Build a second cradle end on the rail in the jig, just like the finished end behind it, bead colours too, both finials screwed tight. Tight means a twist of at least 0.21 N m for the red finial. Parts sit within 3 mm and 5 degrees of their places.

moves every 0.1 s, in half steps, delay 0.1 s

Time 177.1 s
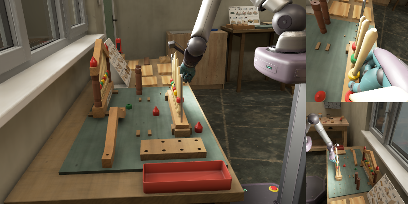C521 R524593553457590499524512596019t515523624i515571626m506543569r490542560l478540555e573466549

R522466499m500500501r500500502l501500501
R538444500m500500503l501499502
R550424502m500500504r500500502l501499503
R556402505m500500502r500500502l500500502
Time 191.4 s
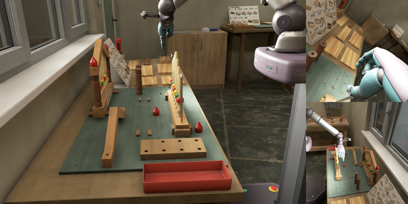C521 R509552597500598520498480598033t515514624i515580626m506543574r490540566l479539559e582455543

R397558567
R395570557
R400580543
R413582530
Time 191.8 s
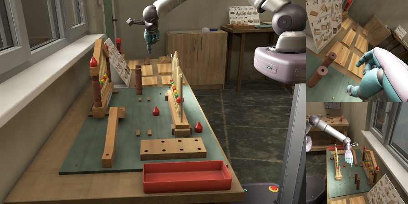C521 R491561610500598520497480598033t515514624i515580626m506543574r490540566l479539559e569472551

R431576517
R454558506
R476532499
hold
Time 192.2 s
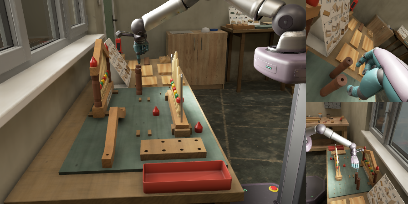C521 R478574615500598520498480598033t515514624i515580626m506543574r490540566l479539559e558490553

hold
hold
hold
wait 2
R500498496
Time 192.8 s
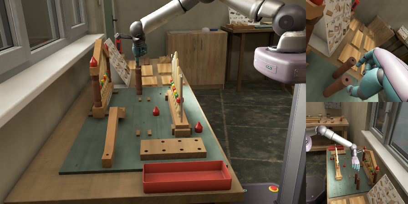C521 R477576615499598521497479598033t515514624i515580626m506543574r490540566l479539559e557492553

hold
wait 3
Rt500499500i500501500m500500501
Rt500494501i502508501m500501512
Rt500485501i505516501m499514534
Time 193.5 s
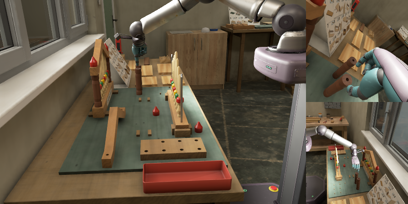C521 R477576614499598521497479598033t515514624i515580626m506543574r490540566l479539559e557492553

Rt500478499i507521499m499537546
Rt501481498i506514498m501557536
Ri504509498m501544517
Rt500495499m501526502
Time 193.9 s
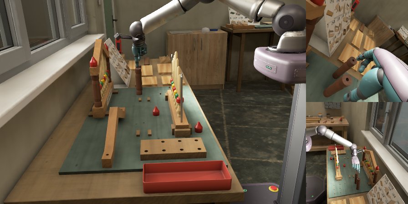C521 R477576614499598521497479598082t515493624i522602626m505578623r490540566l479539559e557492553

Rm500511499
hold
R502502500t500511501i500493501m500495500
R502512502m500495500
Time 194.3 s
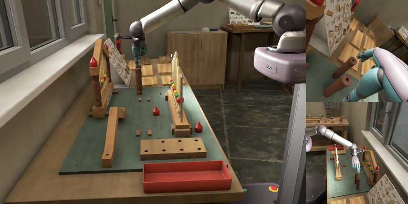C521 R477576614499598521497479598096t515488623i524606624m506604625r490540566l479539559e557492553

R504520502t500515501i500486501m500488500
R504526502500502500500t500513500i500488500m500488500
R504528502t500513500i500489500m500488500
R504532502t500506500i500490500m500488500
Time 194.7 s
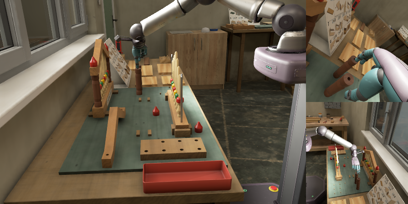C521 R477579615499598521498479598073t515504624i523591626m506593625r490540566l479539559e556494553

R504536500t500505500i500496500m500495500
R502536498i500496500m500495500
R502528498t500503500i500500499m500499500
Rt500508500i500497500m500496500r500500498l500500499
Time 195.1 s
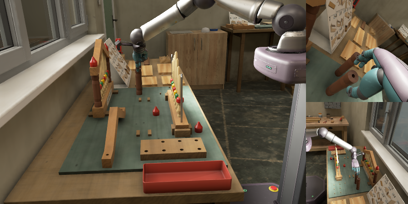C521 R477585615500598521498479598056t515512624i523583626m506583625r490540566l479539559e555498553

Rt500502500i500499500m500498500r499500500l500499500
Rt500508499i500495500m500495499r500500498l500500499
R502498498t500503500i500495500m501495500r500500501l500500501
Rt500503500i500495500
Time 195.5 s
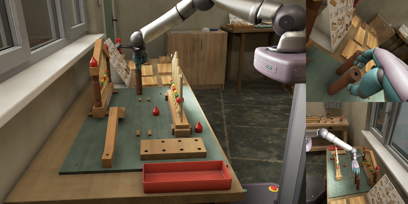C521 R477587615500598521498479598048t515517624i523580625m506580625r490540565l479539559e555499553

Rt500502500i500495500m500496500
Rt500503500i500495500m500495500
Rt500503500i500495500m500495500
Rt500503500i500495500m500496500
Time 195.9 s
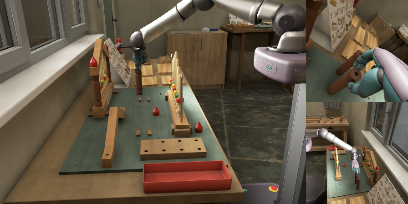C521 R477587615500598521498479598037t515521624i523573625m506574625r490540566l479539560e555499553

Rt500503500i500495500m500495500
Rt500504500i500495500m500495500
Rt500501500i500495500m500495500
Rt500499500i500501500m500498500
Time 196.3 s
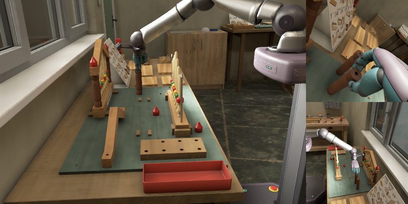C521 R477587615500598521498479598029t515524624i524568626m506568625r490540566l479539560e555499553

Rt500507499i500497499m500498499r500500499l500500499
Rt501515497i499495498m500496498r500500497l500500497
Rt501516496i499493498m500495498l501500497
Ri499493498r500500497
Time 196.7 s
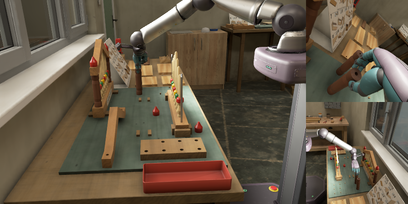C521 R477587615500598521498479598027t515525624i524567625m507566625r490540565l478539559e555499553

R502490498t501514496i499491498m499493498r500500497l501501498
R502476500l501500498
R502458500t501514497r500500497l500500498
R502446500i499492498m500494498r500500497l500500498
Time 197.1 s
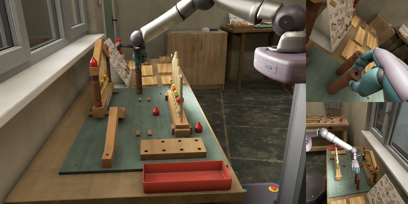C521 R477585615500598521498479598026t515525624i524566625m506566625r490540561l479540555e555499553

R502450498t501516496l500500498
R502466498t502518496i499491498m500493498r500501497l500501498
Rm500493497l500501498
hold
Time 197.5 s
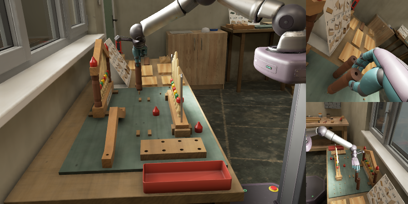C521 R477578615499598521498479598025t515526624i524566625m506566625r490540558l479540553e557494553

Rt501517495r500501499l500501499
hold
R507490482
R512474457m500494498r499502499
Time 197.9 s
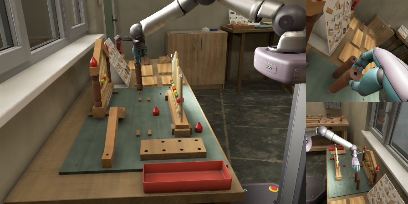C521 R477578615500598521498479598024t515527624i524566626m506565624r490541557l478541551e557494553

R522456425
R529440401
R535434390500498500500
R537434384
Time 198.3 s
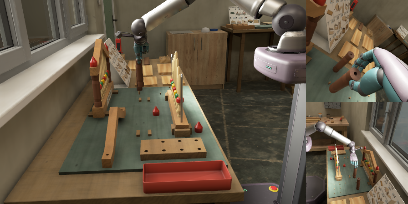C521 R480571603499598521498479598024t515527624i524566626m506565625r490543556l478542551e559484550

R540436380
R542436378498498500500
R544434378
R544432380498498500500
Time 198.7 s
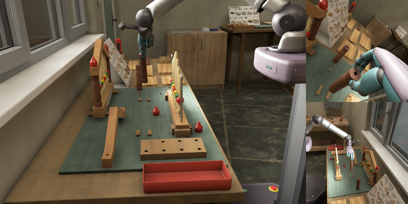C521 R487560582498598521497479598024t515527624i524566626m506565625r490543556l478542551e565468542

R544434382498498498500
R544436380498496498500
R548438380
R550438382498496500500
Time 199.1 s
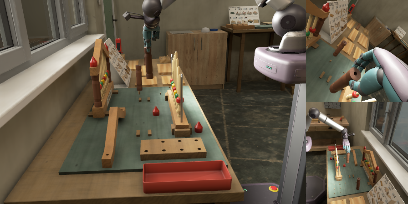C521 R494549561498598521495479598024t515527624i524566626m506565625r490543556l478542551e572456533

R554440382t502516496i498490497
R556446380498496500500
R558450379
R558448381
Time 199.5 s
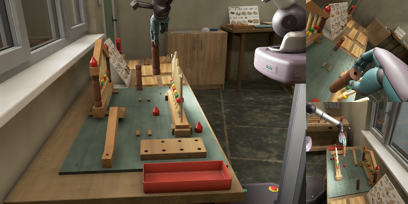C521 R503539541497598520493480598024t515526624i524566625m506564624r490543556l478542551e581447525

R558446381498498498500
R556446380498496500500
R554450380498496500500
R554454380498496500500m500495498
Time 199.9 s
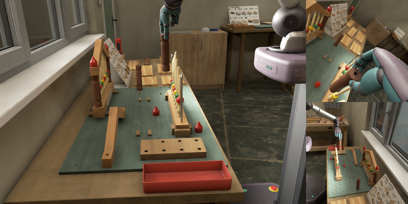C521 R513530520496598520491480598024t515526624i523566625m506564624r490543556l478542551e588441516

R554460382496496498500
R553464384496496498500
R547476400
R535494426498498500500
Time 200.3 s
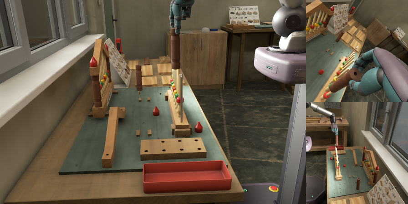C521 R520524502496598519489481598024t515526624i523566625m506564624r490543556l478542551e594438510

R522506457498498500500
R513508483
hold
hold
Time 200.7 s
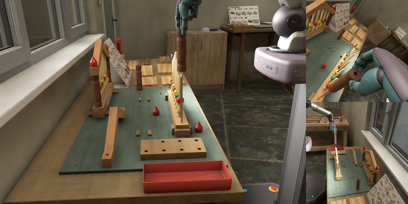C521 R525524492495598518488482598024t515526624i523566625m506564624r490543556l478542551e593438508

R502498502
hold
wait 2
R504498506
Rt503517495i499490497m500496499
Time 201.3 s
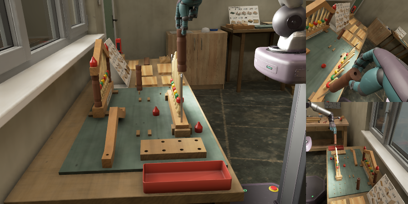C521 R525524492496598517488482598024t515526624i523566625m506564624r490543556l478542551e593438508

hold
hold
R502500502
hold
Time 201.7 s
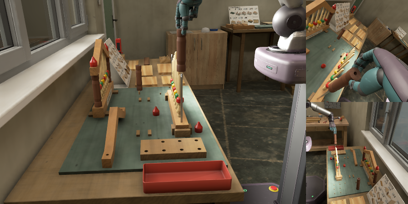C521 R525524493496598517488482598024t516527624i524567625m506565625r490543556l478542551e594438508

hold
R504502502498500500500
R506508504494500500500e502500508
R506516504e500502510
R506520504
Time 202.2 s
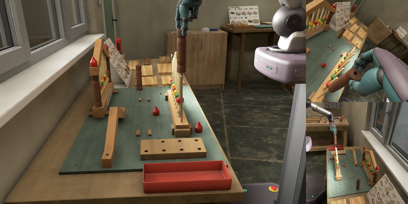C521 R525525493496599516488484598024t516527624i524567625m506565625r490543556l478542551e594438508

R504522502
R502522502
R502520502t501515496i498488496
R500514502
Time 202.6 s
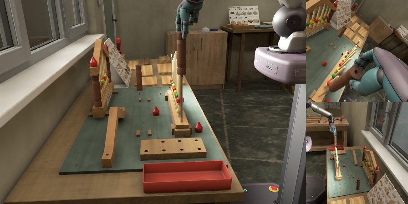C521 R526528493496599515488485598022t515529623i524568626m506564625r490543556l478542551e592439509

hold
Rt504513496i498487496
hold
R502504502
R502492502
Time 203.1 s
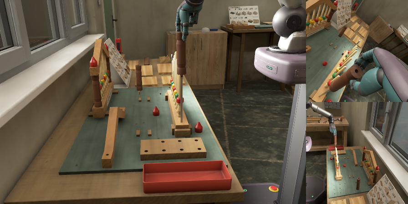C521 R525529493496599515488485598022t514529623i524568625m506563624r490543556l478542551e591439509

R502478500
R502476500
R502482500
hold
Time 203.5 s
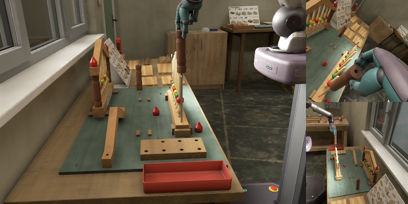C521 R525527493496599515488485598022t515528623i524567625m506563624r490543556l478542551e593439509

hold
hold
R508500502496500504500
R512504503494500506500
